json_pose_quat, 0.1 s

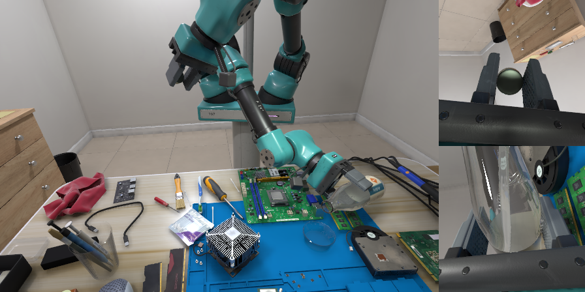R 745 323 831, 67 69 -27, -6 -32 -95, 61. L 726 -78 1094, -10 -65 -75, 69 -59 42, 30. Camera 1205 115 1205, -85 -20 -49, -20 98 -5
{"right": {"position": [0.745, 0.323, 0.831], "rotation": [0.537, -0.762, 0.232, -0.277], "gripper": 0.061}, "left": {"position": [0.726, -0.078, 1.094], "rotation": [0.305, 0.875, 0.334, -0.171], "gripper": 0.030}}

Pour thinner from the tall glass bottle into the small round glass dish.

{"right": {"position": [0.746, 0.324, 0.832], "rotation": [0.541, -0.760, 0.238, -0.271], "gripper": 0.051}, "left": {"gripper": 0.000}}
